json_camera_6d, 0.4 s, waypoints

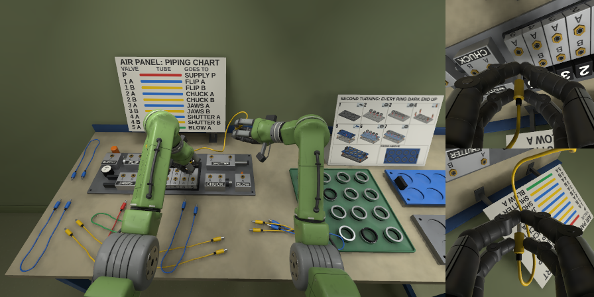R 53 -56 726, -66 -7 75, -70 -32 -64, 0, tips 19 -4 147, 18 7 148, -18 10 147, -18 -13 147. L -124 63 776, 13 48 87, -91 -29 30, 0, tips 18 6 146, 18 -6 146, -18 -12 147, -18 11 147. Base. Head 0 46. Camera 739, 0 -70 -72
{"right": {"position": [0.053, -0.056, 0.726], "rotation": [-0.284, 0.945, -0.161, -0.699, -0.319, -0.640], "gripper": 0.000, "thumb": [0.019, -0.004, 0.147], "index": [0.018, 0.007, 0.148], "middle": [-0.018, 0.010, 0.147], "ring": [-0.018, -0.013, 0.147]}, "left": {"position": [-0.124, 0.063, 0.776], "rotation": [-0.397, 0.828, -0.396, -0.908, -0.292, 0.300], "gripper": 0.000, "thumb": [0.018, 0.006, 0.146], "index": [0.018, -0.006, 0.146], "middle": [-0.018, -0.012, 0.147], "ring": [-0.018, 0.011, 0.147]}, "base": [0.000, 0.000, 0.000], "head": [0.000, 0.798]}

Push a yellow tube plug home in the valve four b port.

{"right": {"position": [0.055, -0.045, 0.779], "rotation": [0.066, 0.998, 0.003, -0.826, 0.056, -0.561], "gripper": 0.000, "thumb": [0.019, 0.005, 0.143], "index": [0.018, -0.006, 0.142], "middle": [-0.018, 0.000, 0.142], "ring": [-0.018, -0.002, 0.143]}, "left": {"position": [-0.145, 0.059, 0.805], "rotation": [-0.401, 0.827, -0.395, -0.908, -0.299, 0.295], "gripper": 0.000, "thumb": [0.018, 0.000, 0.143], "index": [0.018, 0.002, 0.142], "middle": [-0.018, 0.000, 0.143], "ring": [-0.018, -0.001, 0.143]}, "base": [0.000, 0.000, 0.000], "head": [0.000, 0.798]}
